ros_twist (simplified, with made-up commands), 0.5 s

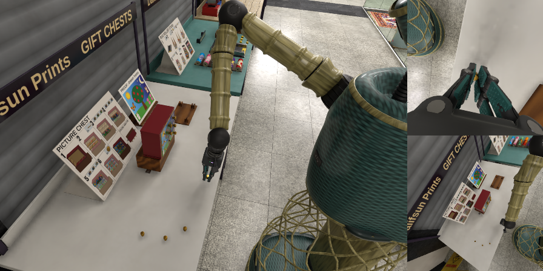R 556 -149 51, 12 -3 -99, 97 -23 12, 9. Base. Camera 622 647 987, -3 -75 -66, -100 0 5

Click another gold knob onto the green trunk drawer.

twist: {linear: {x: 0.078, y: -0.056, z: 0.043}, angular: {x: -0.18, y: -0.69, z: -0.01}}
gripper: {position: 0.000}
cmd_vel: {linear: {x: 0.000, y: 0.000}, angular: {z: 0.000}}
